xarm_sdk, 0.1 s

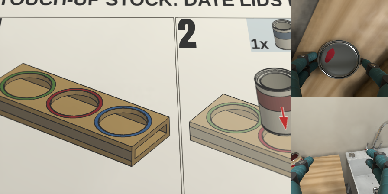R 498 -276 361, 88 33 -34, 35 -94 1, 112, tips 0 -65 145, 12 64 146, -12 64 147. L 404 543 18, 0 -1 -100, -55 -84 1, 93, tips 0 56 145, 12 -54 146, -12 -54 147. Base. Head 28 22. Camera 190 44 214, 82 44 -37, 47 -88 0
right.set_servo_cartesian([498.4, -275.9, 361.2, 178.2, -70.1, 22.3])
right.set_gripper_position(753)
right.move_thumb(0.0, -64.6, 145.5)
right.move_index(11.5, 64.1, 146.5)
right.move_middle(-11.5, 64.1, 146.6)
left.set_servo_cartesian([403.9, 542.5, 18.4, 179.6, -0.2, -33.1])
left.set_gripper_position(626)
left.move_thumb(0.0, 55.7, 145.3)
left.move_index(11.5, -54.2, 146.5)
left.move_middle(-11.5, -54.3, 146.7)
base.move(0.0, 0.0, 0.0)
head.move(28.1, 22.0)

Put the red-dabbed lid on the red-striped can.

right.set_servo_cartesian([498.2, -275.8, 361.8, 178.2, -70.1, 22.3])
right.move_thumb(0.0, -64.8, 145.4)
right.move_index(11.5, 64.2, 146.0)
right.move_middle(-11.5, 64.2, 146.1)
left.set_servo_cartesian([403.9, 542.5, 12.4, 179.7, -0.2, -33.1])
left.set_gripper_position(625)
left.move_thumb(0.0, 55.8, 145.1)
left.move_index(11.5, -54.2, 146.2)
left.move_middle(-11.5, -54.1, 146.0)
